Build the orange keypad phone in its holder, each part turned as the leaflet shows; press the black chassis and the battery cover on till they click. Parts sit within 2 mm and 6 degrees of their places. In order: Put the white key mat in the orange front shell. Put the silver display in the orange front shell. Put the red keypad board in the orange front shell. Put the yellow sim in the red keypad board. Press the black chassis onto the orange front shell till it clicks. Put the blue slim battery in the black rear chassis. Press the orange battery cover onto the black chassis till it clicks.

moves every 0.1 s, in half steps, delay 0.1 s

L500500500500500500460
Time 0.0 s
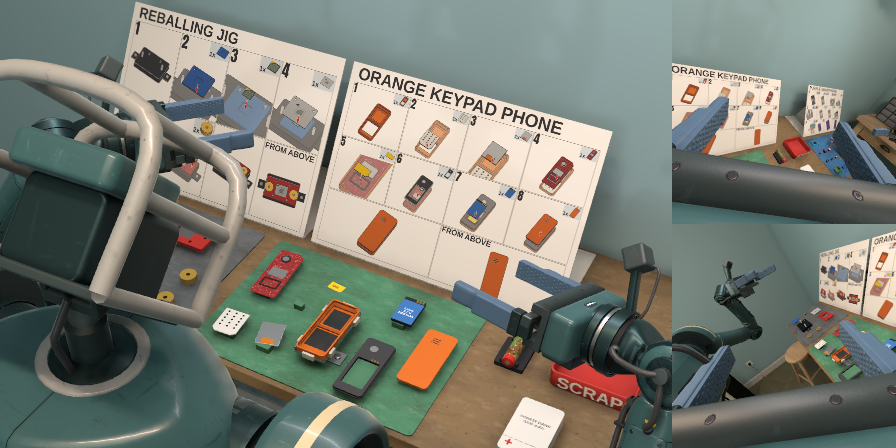C540 R536690461427506568566535567110e551749389 L465678520592507538539480410110e371735512

L497514502500500500460
L491538505500500500460
L483566510500500500460
L478588515500500500460
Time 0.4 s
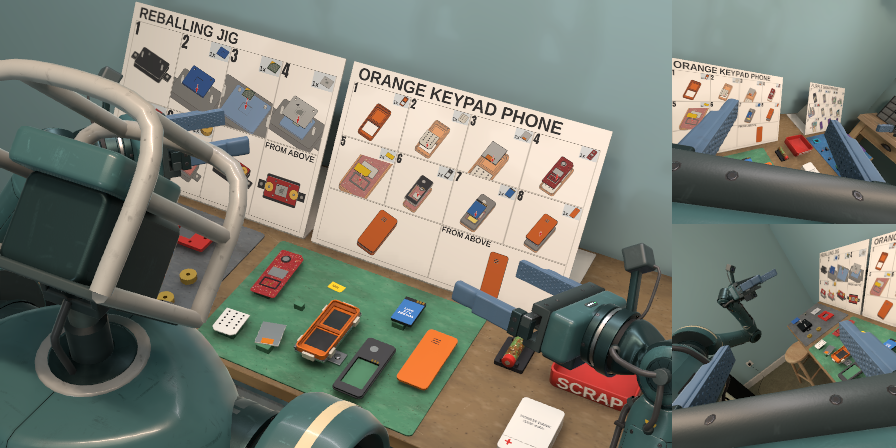C540 R536690461427506568566535567110e551749389 L464684521592507538539480410087e369738508

L475602517500500500468
L475602517498500501500
L475604517494496510500
L478604517489490520500
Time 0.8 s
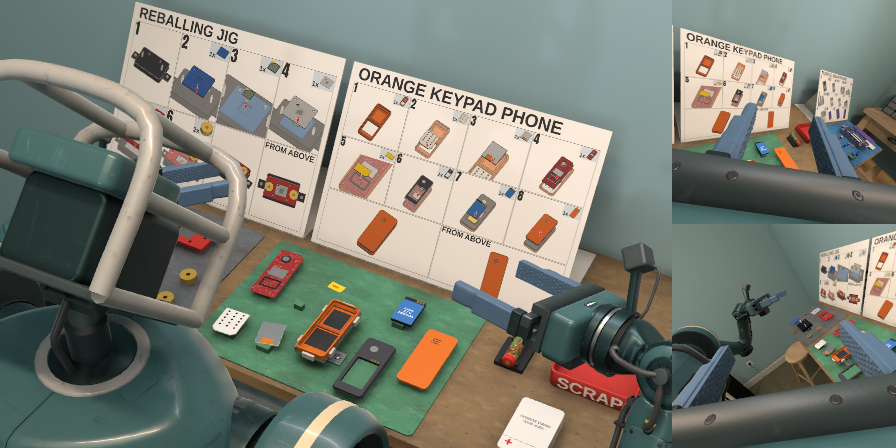C540 R536690461427506568566535567110e551749389 L458705525592508539539479410051e354749489

L480594518483486526500
L484582516480484530500
L485568513480484530500
L486560512480484530500
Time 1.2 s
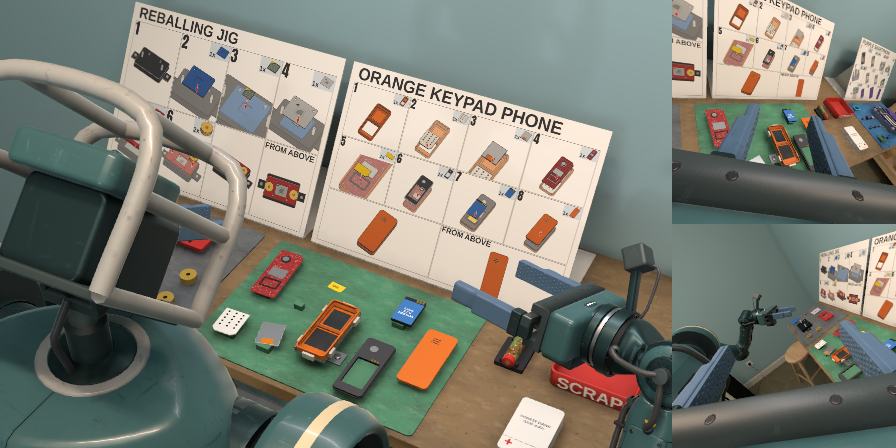C540 R536690461427506568566534567110e551749389 L455723528585528544551478417050e350750482

L488556511481484532500
L490552510483484531500
L490550510482484529500
L490548510482484529500
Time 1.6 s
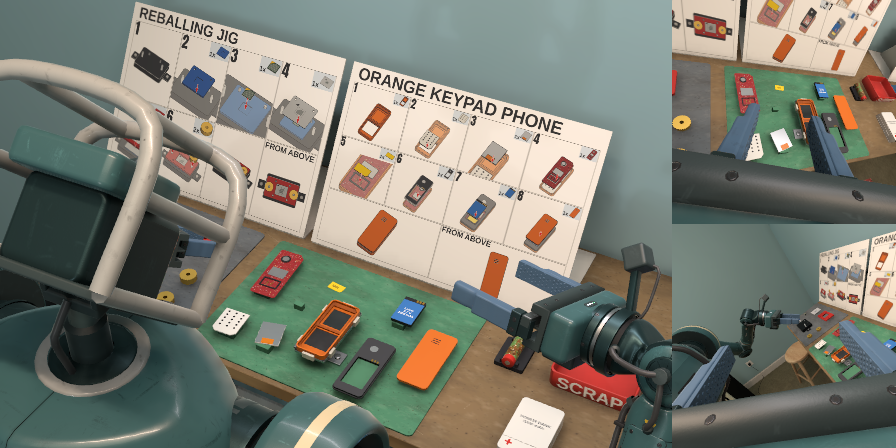C540 R536690461427506568566535567110e551749389 L452737531569555548566481428050e353749487

L489544509482484529500
L491542508480484530500
L492542509480484530500
L493540508482484529500e538488538
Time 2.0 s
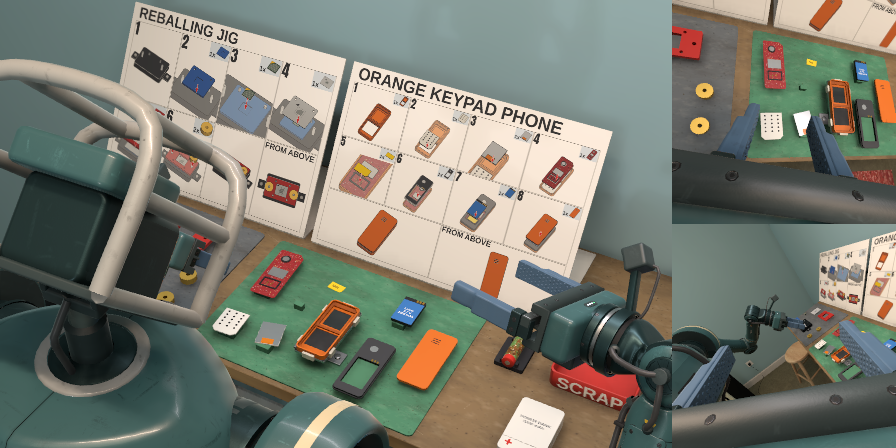C540 R536690461427506568566535567110e551749389 L450746532551572546577486437050e361749495

L492540507482484529500e530476540
L492538507482486529500e528472541
L494534506486488524500e522478531
L495530503490492515500e512486516
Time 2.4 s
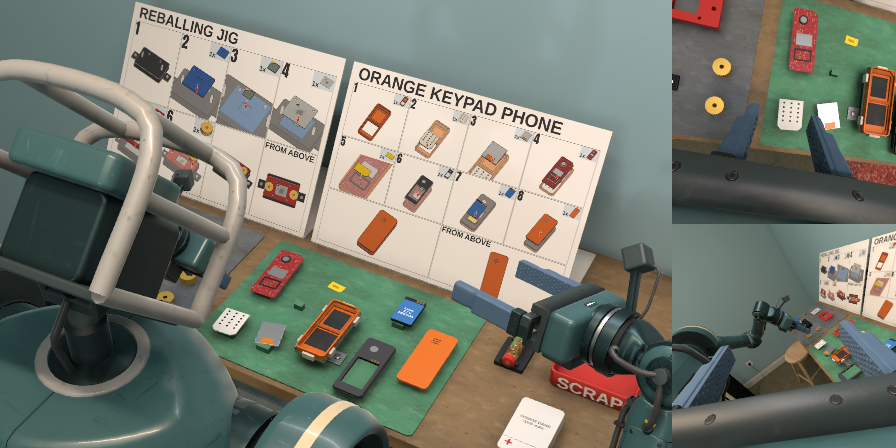C540 R536690461427506568566535567110e551749389 L448755534526588539586497449050e368745503

L497520502495496507500e501492506
L498510501
hold
hold
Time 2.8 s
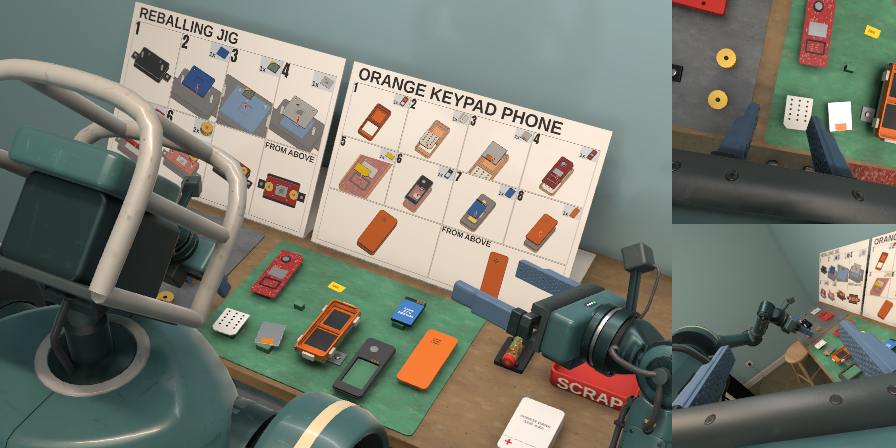C540 R536690461427506568566534567110e551749389 L448759535520591537587500451050e370743505

L502500499
L513508495500498500500e508496507
L525520488497494499500e513492511
L527542487497490499500e510492510
L524558489497490499500e508502502
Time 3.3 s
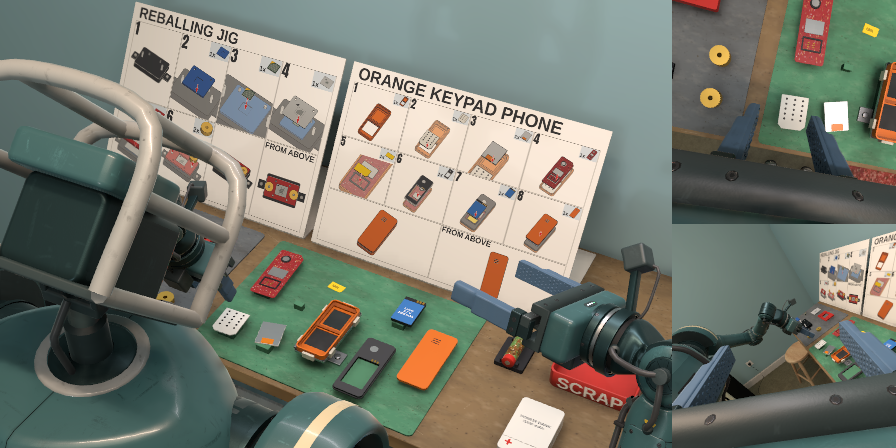C540 R536690461427506568566535567110e551749389 L451761533520591537588500453050e371742507

L515560494499494498500
L507550496499498498500
L501532497
L500516500500500500500
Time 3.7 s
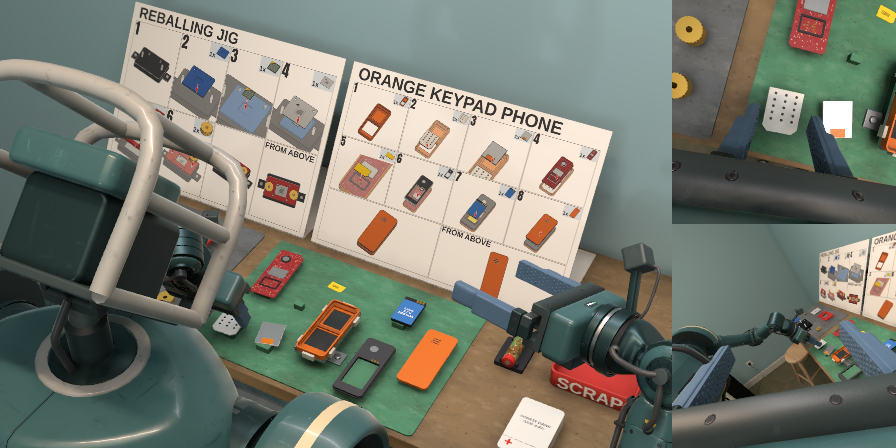C540 R536690461427506568566535567110e551749389 L454773532518591537591499458050e372744506

L498506501
L500502500
hold
hold
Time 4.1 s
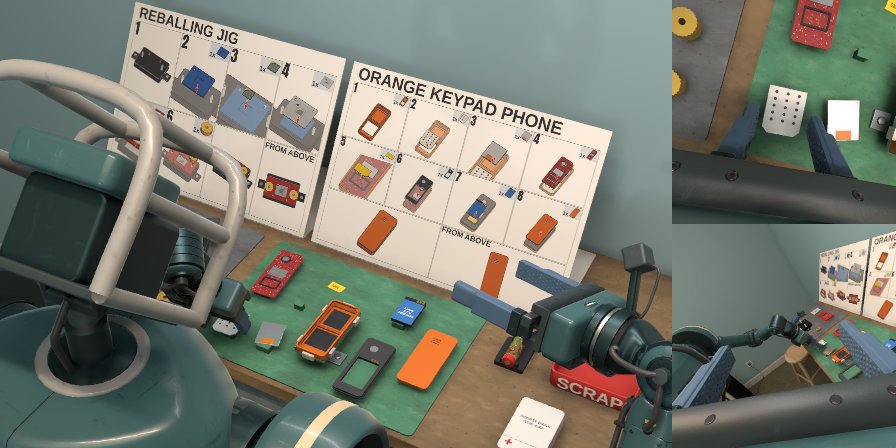C540 R536690461427506568566534567110e551749389 L454775532518591537591499458050e371744505

hold
L498500501
L498502501500500500484
L498502501
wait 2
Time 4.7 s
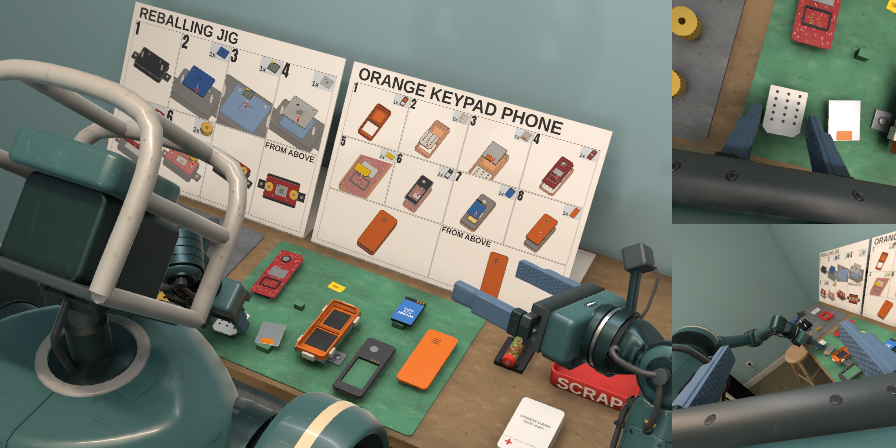C540 R536690461427506568566535567110e551749389 L454776532518591537591499458042e371744505

hold
hold
L500492500
L503484501
L518472495497502502500e524488518
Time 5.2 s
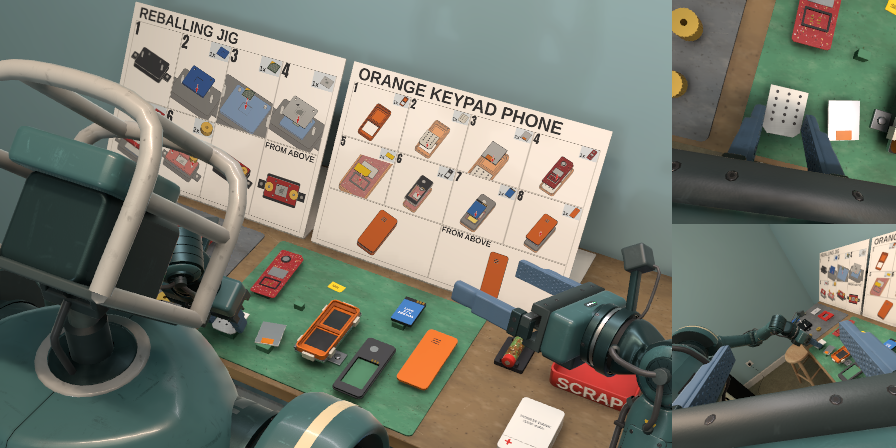C540 R536690461427506568566535567110e551749389 L454774532518591537591499458039e371744505

L535466485493504504500e542474533
L554464478491504505500e561460546
L569468472490504506500e575454547
L576474468487504505500e583456540
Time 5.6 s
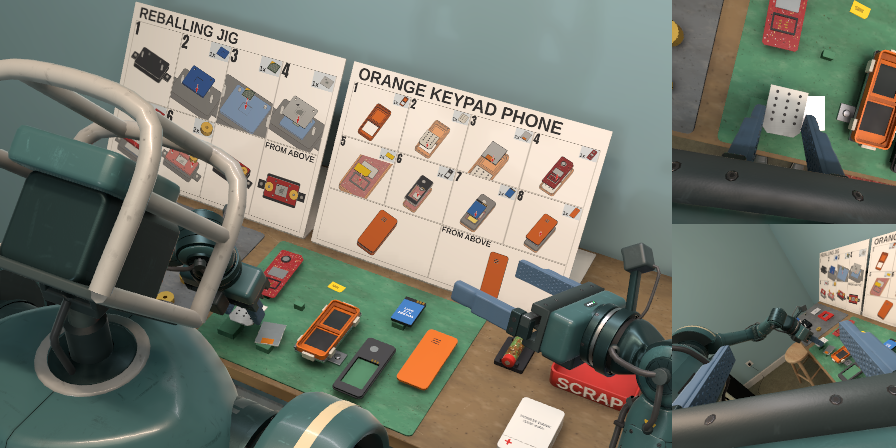C540 R536690461427506568566534567110e551749389 L463767528516593532590499456039e380739511

L579480469489506504500e585464527
L579486469490506506500e589480511
L574494469491504505500e581482504
L556508477492504502500e553480504
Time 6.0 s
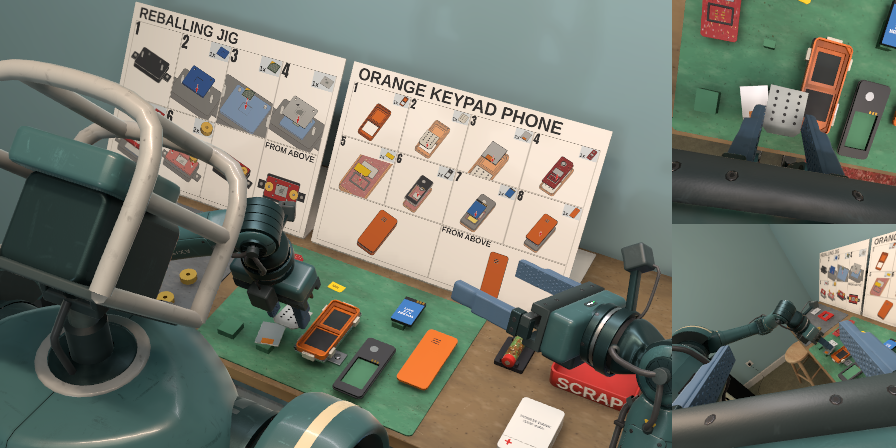C540 R536690461427506568566535567110e552749389 L480763521513596523588499452039e399731517

L533516486e528490500
L515512494
hold
hold
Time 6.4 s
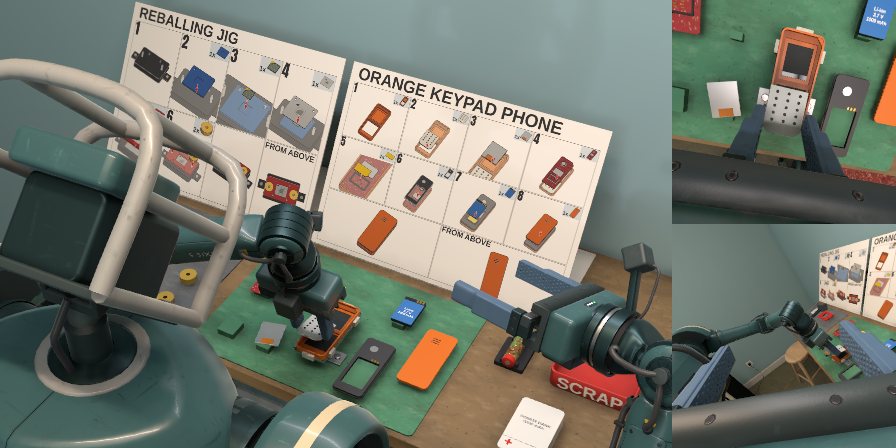C540 R536690461427506568566535567110e551749389 L486766519513597520587499451039e407729517

hold
L499514489498498501500
L499528482
L501526486
L500516496
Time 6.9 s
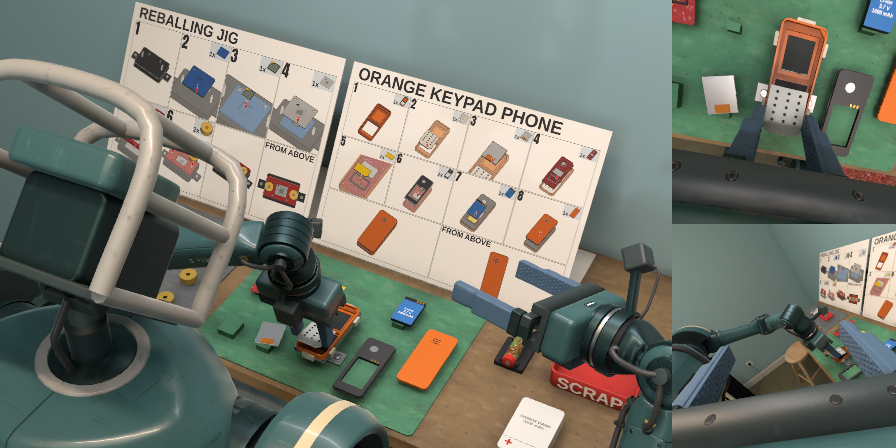C540 R536690461427506568566535567110e551749389 L486769517512597520588499452039e407731517

L499508498
hold
hold
hold
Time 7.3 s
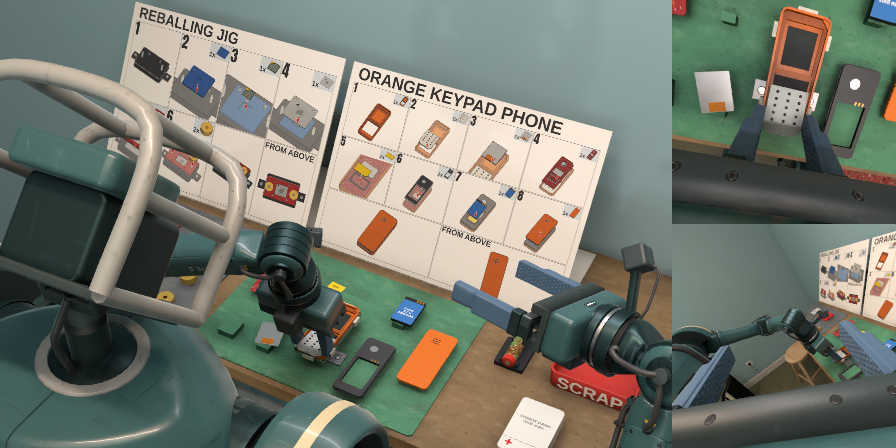C540 R536690461427506568566535567110e551749389 L486771516512597520588499452039e406732516

L502498503
L503498505
hold
L500502500
hold
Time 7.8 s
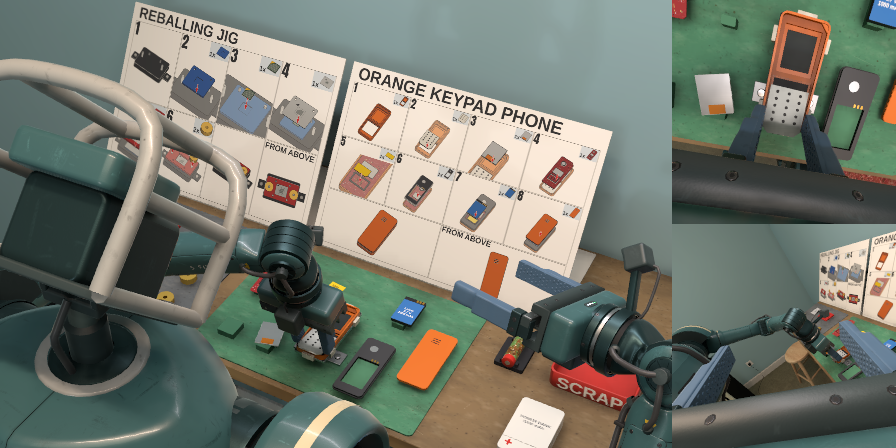C540 R536690461427506568566535567110e551749389 L486771517512597520588499452039e407732516

hold
hold
L501498502
L502498503
hold
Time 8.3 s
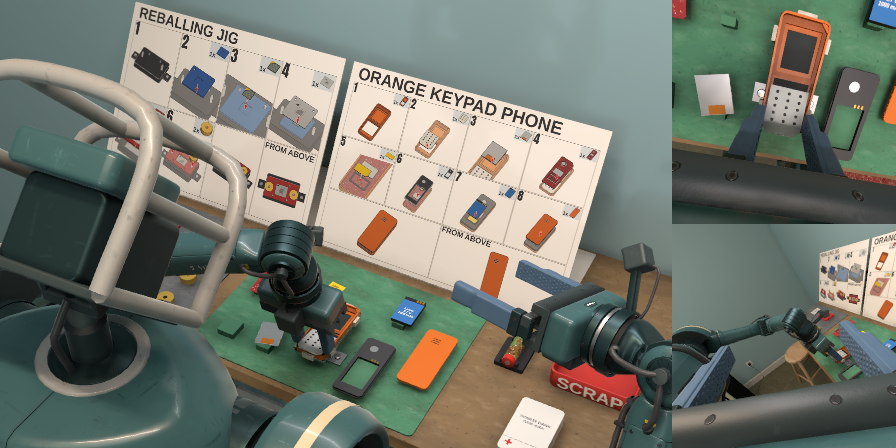C540 R536690461427506568566535567110e551749389 L487771517512597520588499452039e407732516

hold
L500502500
hold
hold
hold
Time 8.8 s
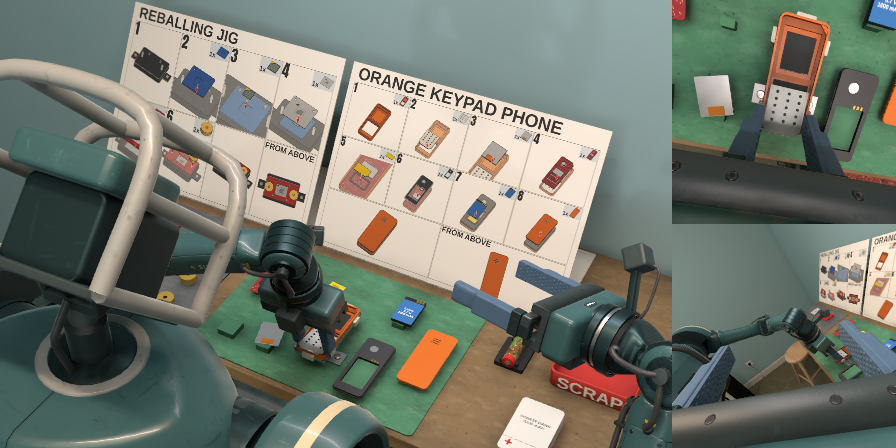C540 R536690461427506568566535567110e551749389 L487771517512597520588499452039e407732516

L501498502
L502496503
L502498503
L501502502
hold
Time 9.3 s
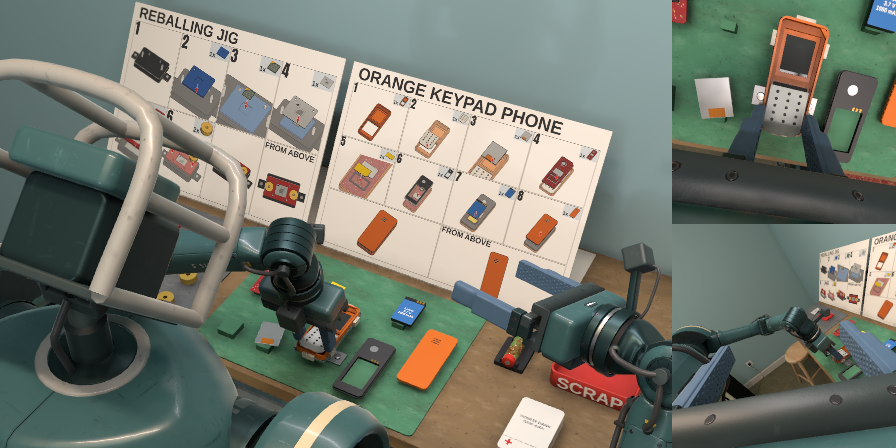C540 R536690461427506568566535567110e551749389 L487771517512597520588499452039e407731516

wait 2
L500498500
L501498502
hold
L501502502
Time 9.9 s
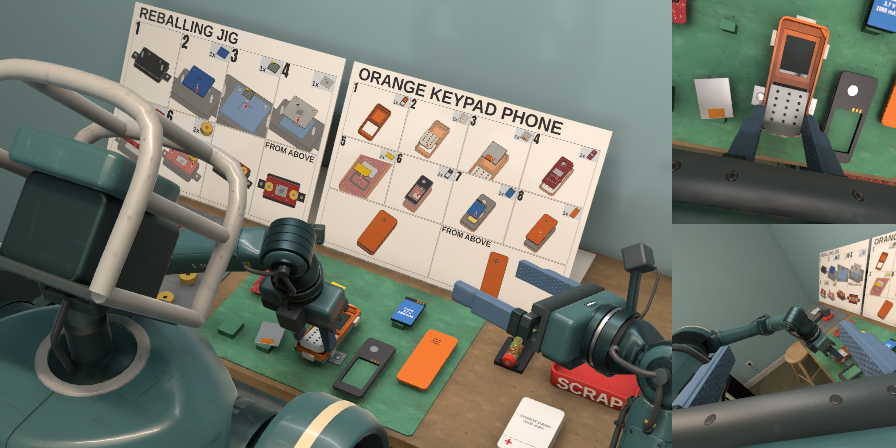C540 R536690461427506568566535567110e551749389 L487771518512597520588499452039e407731516

hold
hold
hold
L501498502
L502498503
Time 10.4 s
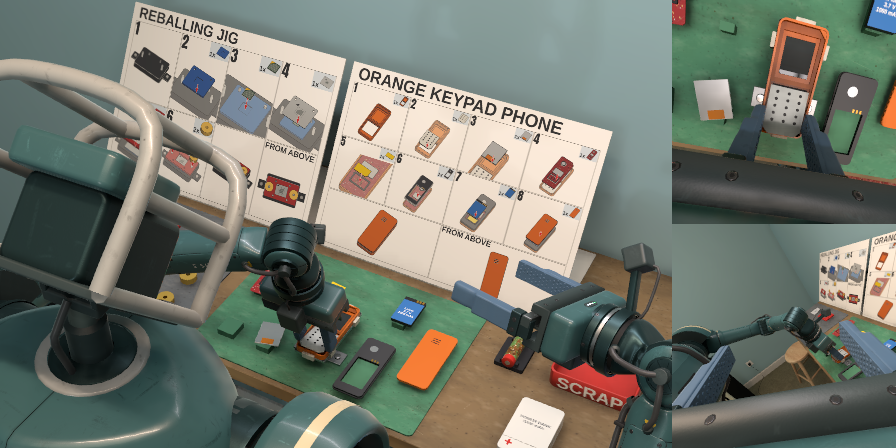C540 R536690461427506568566535567110e551749389 L487771518512597520588499452039e407731516

hold
L501502502
hold
hold
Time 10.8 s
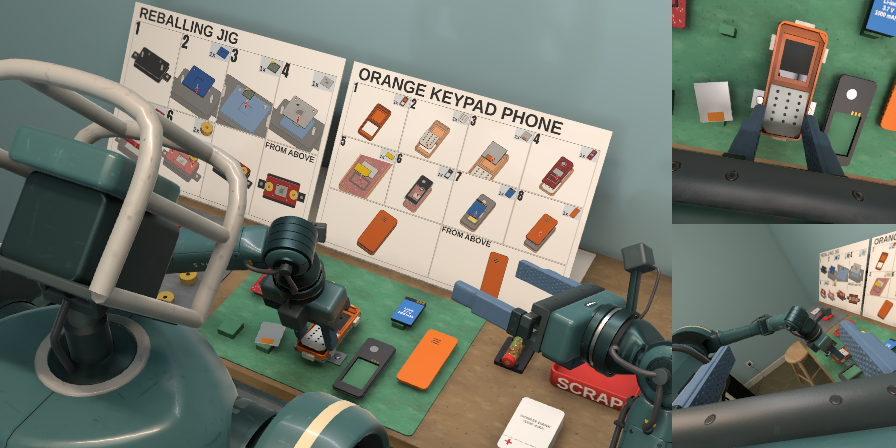C540 R536690461427506568566535567110e551749389 L488771519512597520588499452039e407731516

hold
L500498500
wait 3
L500502500
hold
hold
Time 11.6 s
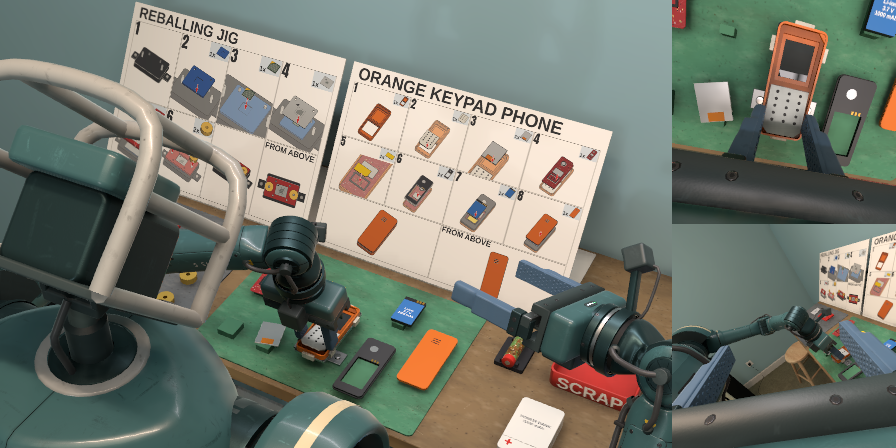C540 R536690461427506568566535567110e551749389 L488771519512597520588499452039e407731516

hold
L500498500
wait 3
L500502500
hold
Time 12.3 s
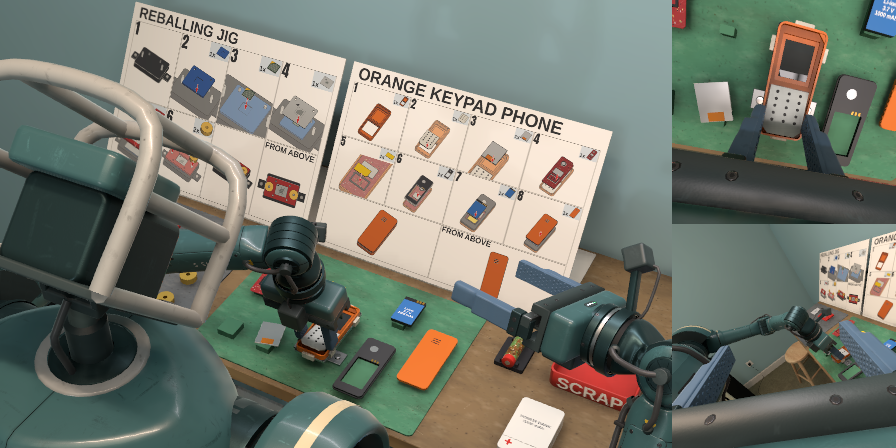C540 R536690461427506568566535567110e551749389 L488771519512597520588499452039e407731516

hold
hold
L501496502
L501496502498500501500
hold
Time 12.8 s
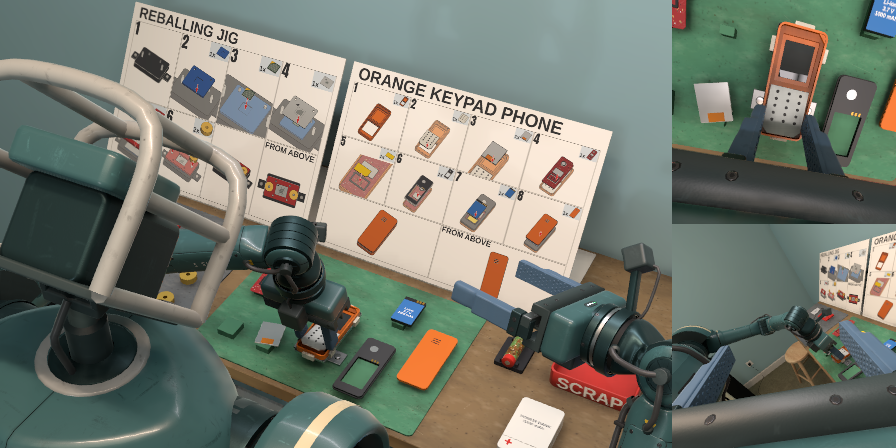C540 R536690461427506568566535567110e551749389 L488770519512597520588499452039e407731516

L500502500
hold
hold
L500502500
hold
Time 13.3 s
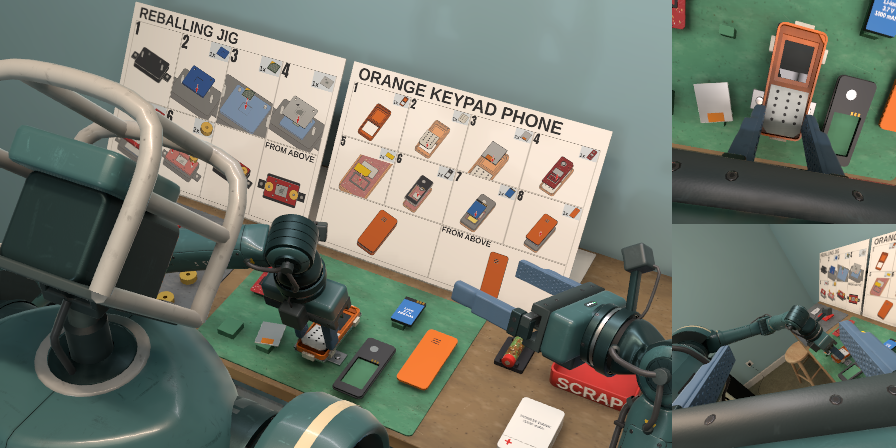C540 R536690461427506568566535567110e551749389 L488771519512597519588499452039e408731516

hold
hold
L500500500500500500514
L500500500500500500505
hold
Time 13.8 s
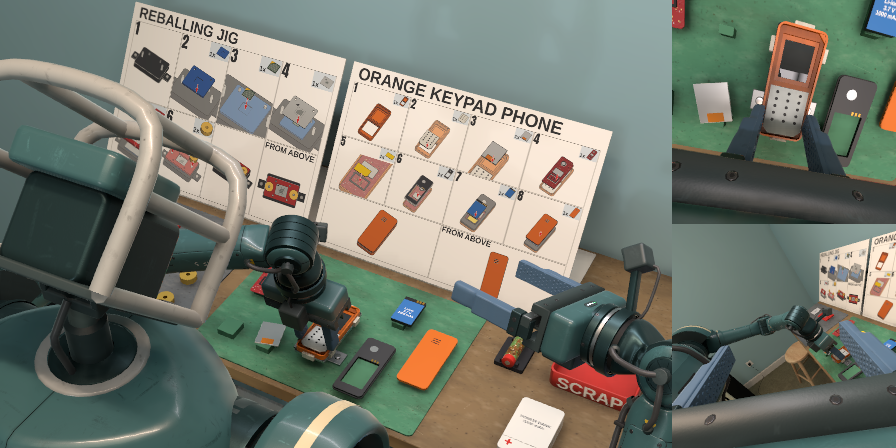C540 R536690461427506568566535567110e551749389 L488771519512597519588499452045e408731516

hold
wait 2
L500492500
L498484501500498500500
L489480504503492498500
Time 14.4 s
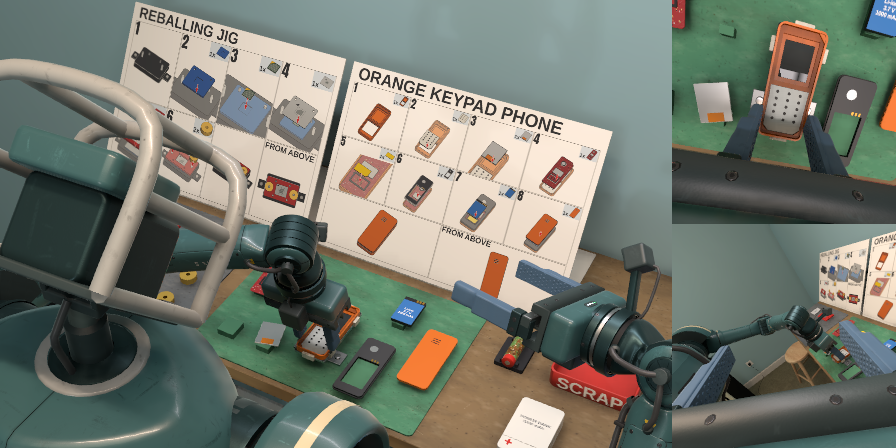C540 R536690461427506568566535567110e551749389 L488770519512597519588499452044e408731516

L477482508509486495500
L461486516513482495500
L446494519516478496500
L439500521518476495500e443488509
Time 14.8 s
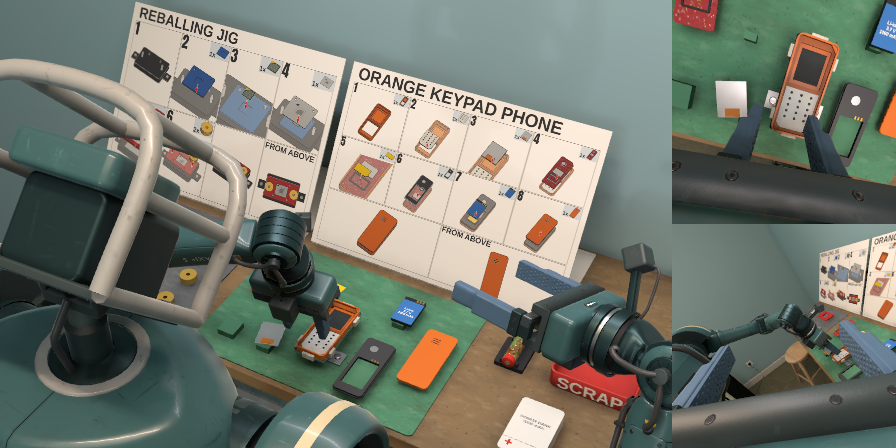C540 R536690461427506568566535567110e551749389 L483766521512596526592499460044e403730517

L440506520515476494500e443482509
L456512516511482496500
L474516510508490498500
L487510505
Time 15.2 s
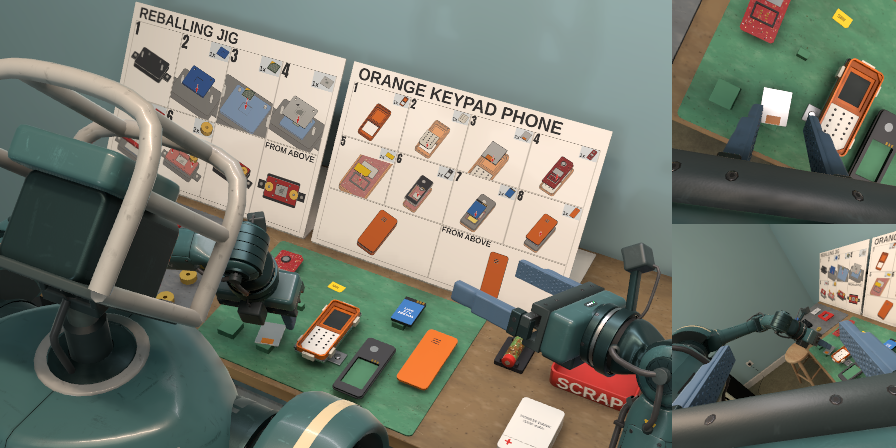C540 R536690461427506568566535567110e551749389 L472767525511592537597499475044e392728519

hold
hold
hold
L502522499
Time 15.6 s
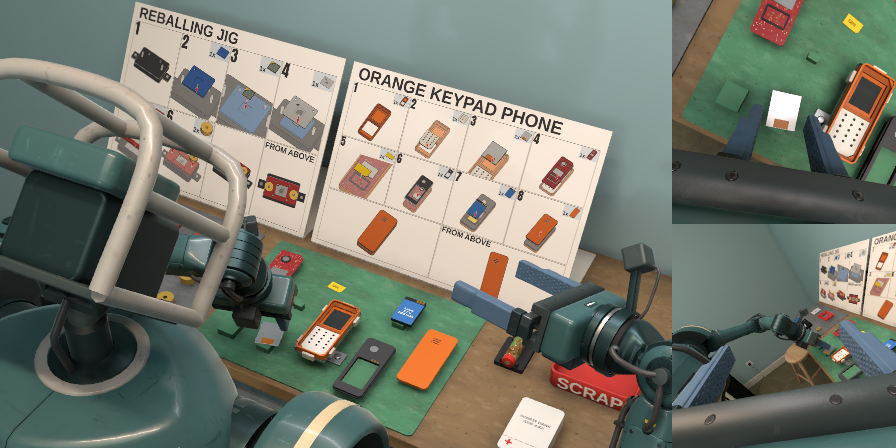C540 R536690461427506568566535567110e551749389 L469769526510591540597499477044e390729518

L503540498500498500500
L502536499
L500518500
L500508500
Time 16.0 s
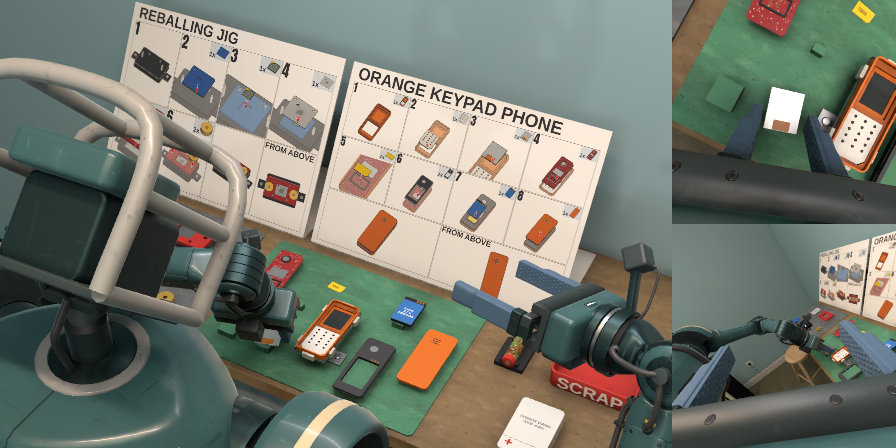C540 R536690461427506568566535567110e551749389 L470775525510591540598499478044e391731517

hold
L500500500
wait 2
L500500500500500500487
hold
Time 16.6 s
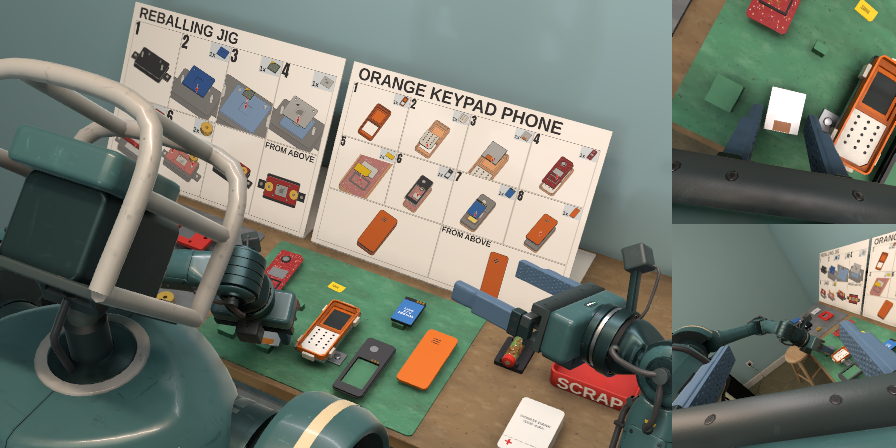C540 R536690461427506568566535567110e551749389 L470776525510591540598499478044e390732517

hold
hold
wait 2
L500492500
L503484501498502501500
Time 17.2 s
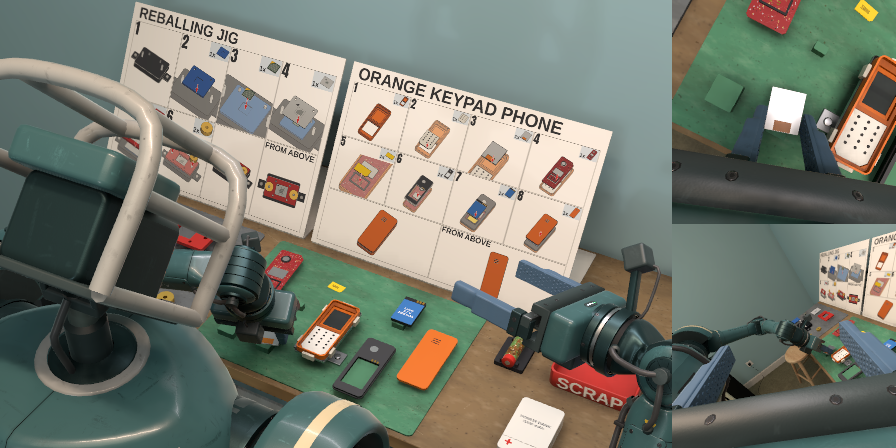C540 R536690461427506568566535567110e551749389 L470776525510591540598499478035e390732517

L515472503497508502500
L531466505493514504500
L552466510489518504500
L570474513485522506500
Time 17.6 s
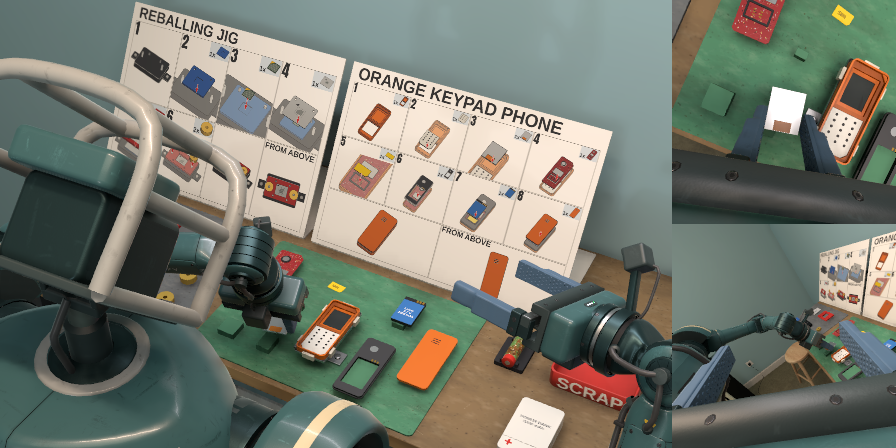C540 R536690461427506568566535567110e551749389 L473770526511592537596500473035e393729518

L580484514485526506500
L578492515486524503500
L557502511490518503500
L536510507494512501500
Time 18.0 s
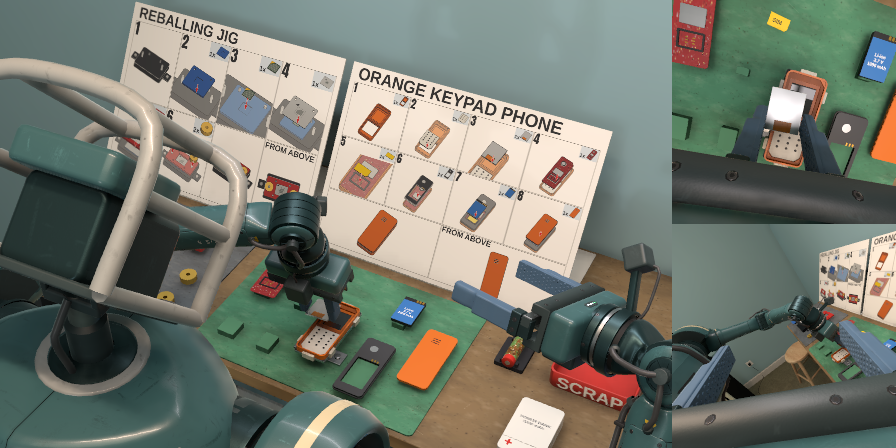C540 R536690461427506568566535567110e551749389 L490766529512597523589499455035e408725519

L515508503
L504504500
hold
hold
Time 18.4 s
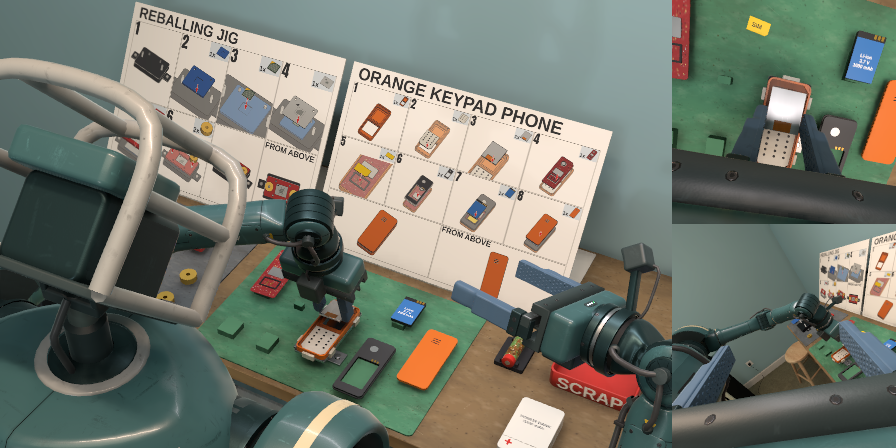C540 R536690461427506568566535567110e551749389 L494768530513597521588499452035e412724518

hold
L501508502
L501514502
L501514502
L500510500
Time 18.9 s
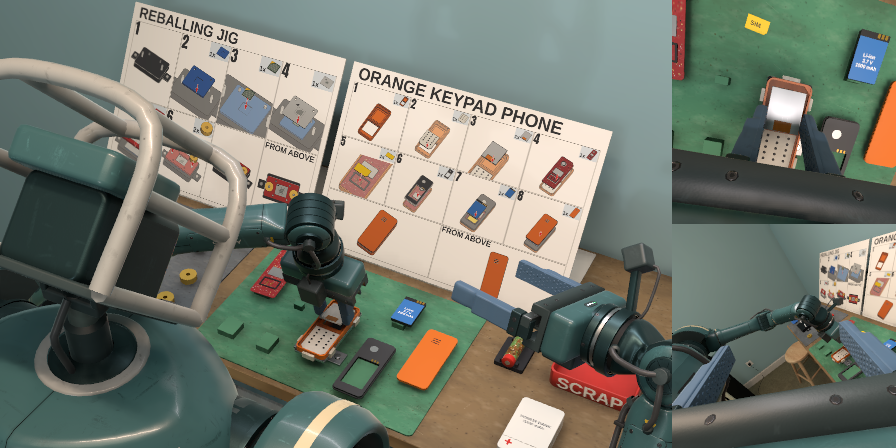C540 R536690461427506568566535567110e551749389 L494770530513597521588499452035e412725518

hold
hold
hold
L501498502
hold
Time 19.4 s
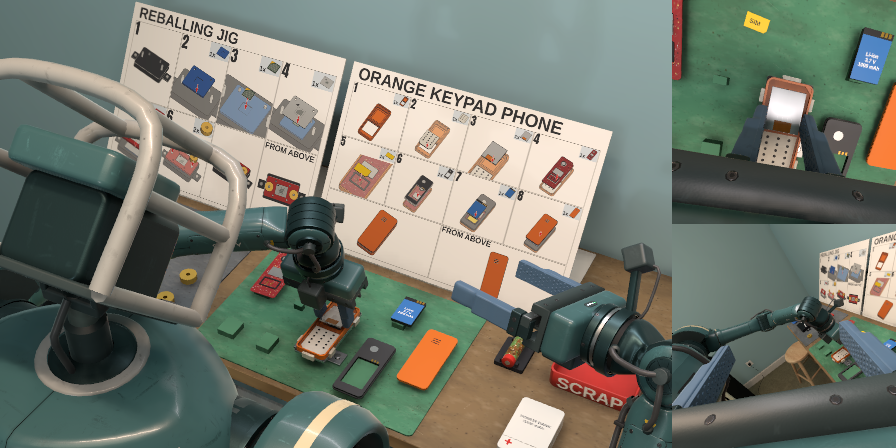C540 R536690461427506568566535567110e551749389 L494771530513597521588499452035e412726518

hold
L500502500
hold
hold
hold
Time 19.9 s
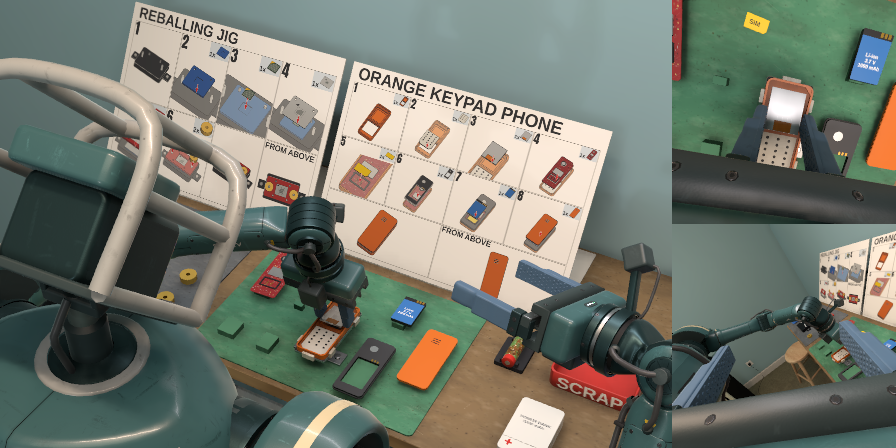C540 R536690461427506568566535567110e551749389 L494771530513597521588499452035e412726518

L500500500500500500515
L500500500500500500505
hold
hold
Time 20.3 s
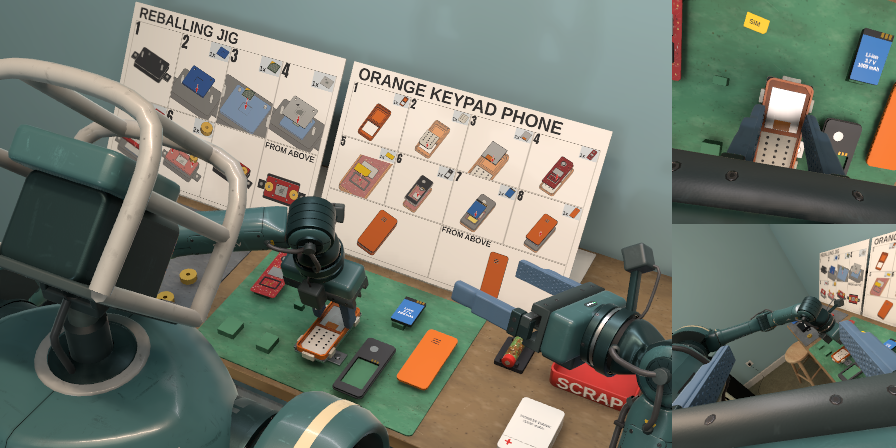C540 R536690461427506568566535567110e551749389 L494771530513597521588499452040e412726518

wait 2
L500492500500500500513
L498482504
L487474517503500498500
L471470530508500498500
L455474546510500497500
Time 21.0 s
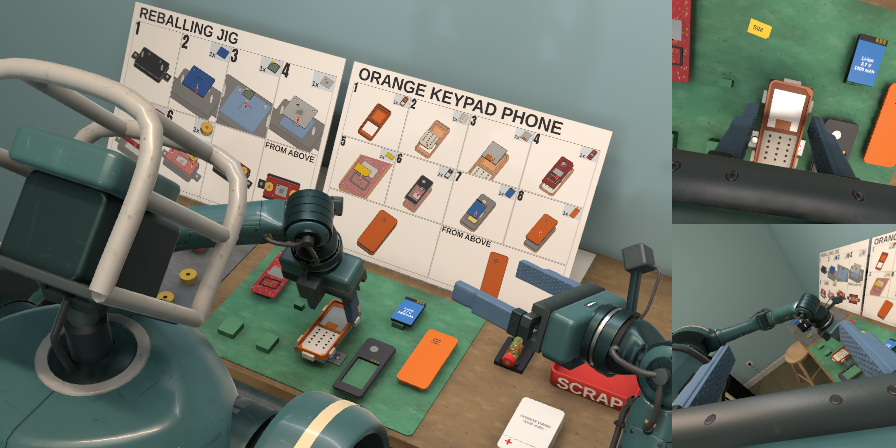C540 R536690461427506568566535567110e551749389 L493767531514597522588499452053e411724519

L445482561510500494500
L441492566510502494500
L441498566509502495500
L443504565509500495500
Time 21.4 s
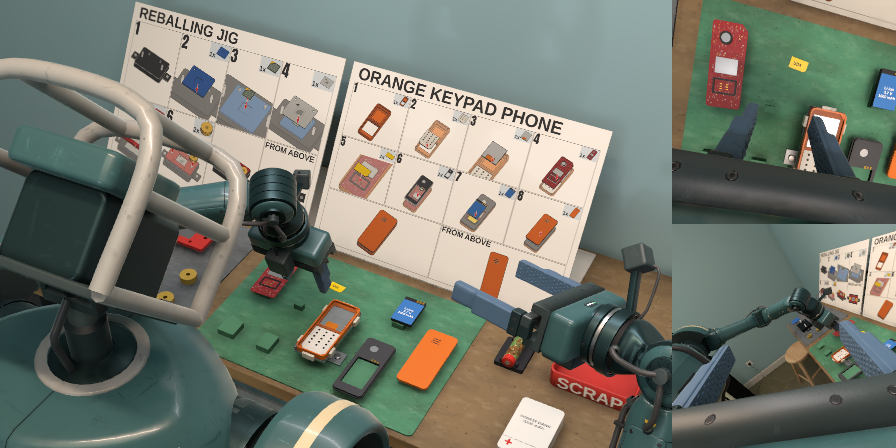C540 R536690461427506568566535567110e551749389 L482763543517594529587499452053e398722521

L446510559509500495500
L460518543
L477522525503500498500
L490516510
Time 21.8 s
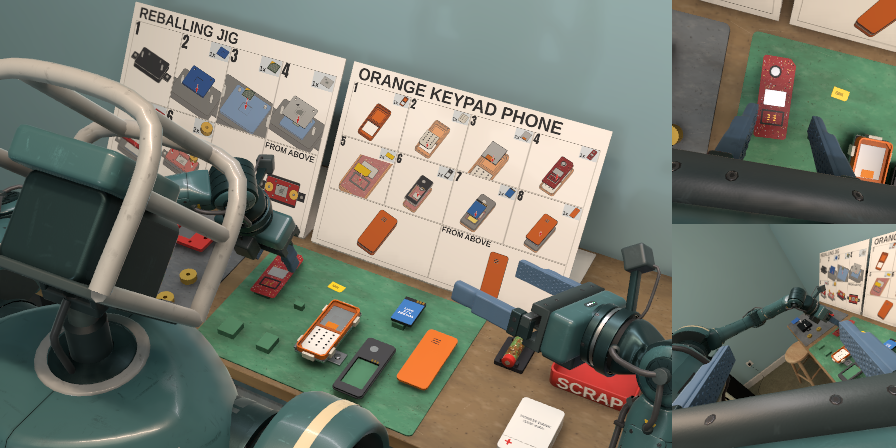C540 R536690461427506568566535567110e551749389 L471765555520592534587499451053e386722521

hold
hold
L502500499
hold
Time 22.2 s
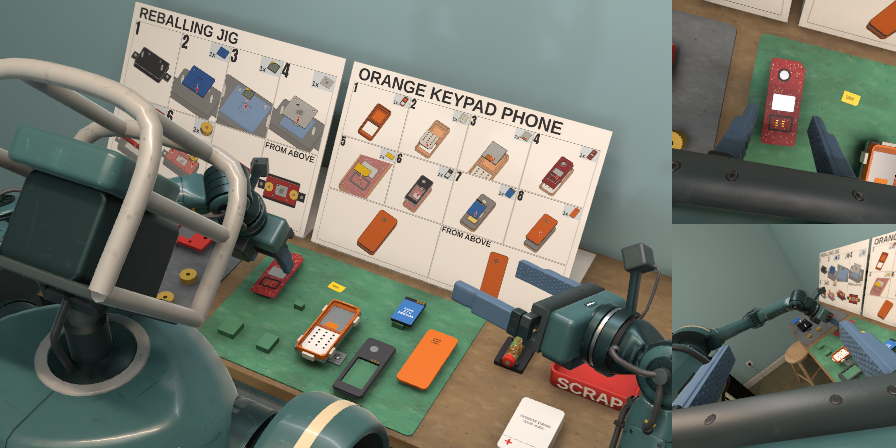C540 R536690461427506568566535567110e551749389 L469767557521591535587499451053e385722521

hold
L500514500500496500500
L500528500500492500500
L500536500500490500500
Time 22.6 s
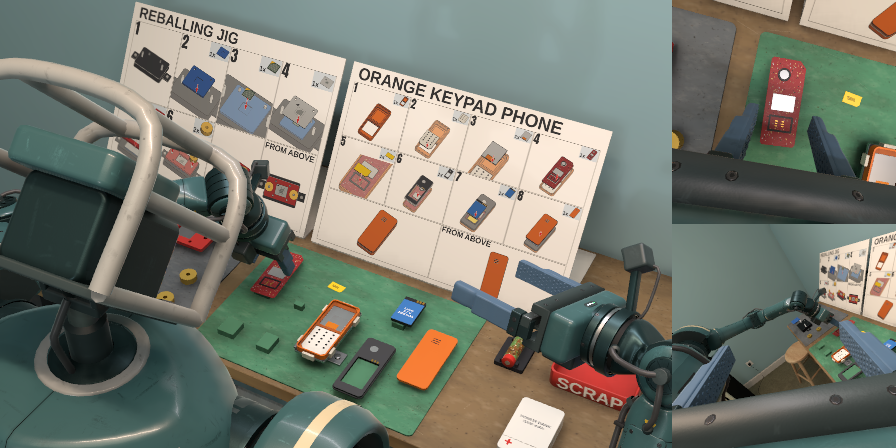C540 R536690461427506568566534567110e551749389 L469769557520591536588499453053e385723520

L500534500500490500500
L500524500
L500514500
hold
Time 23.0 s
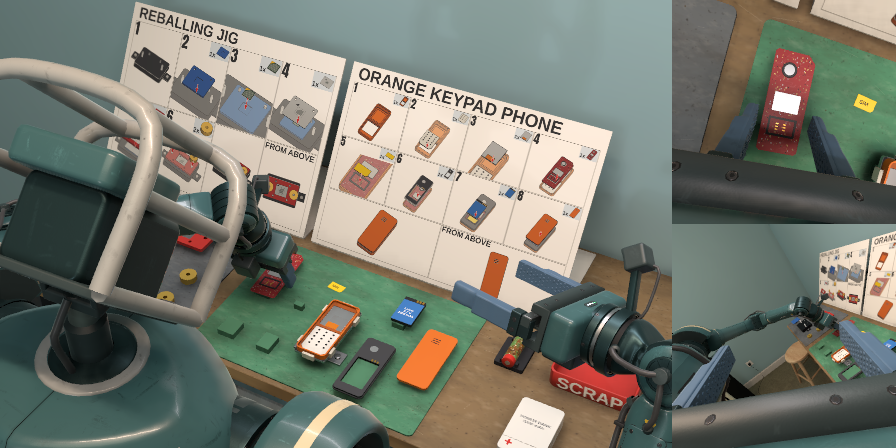C540 R536690461427506568566535567110e551749389 L469775557518591537591499458053e386726519

hold
hold
L502500499500500500484
hold
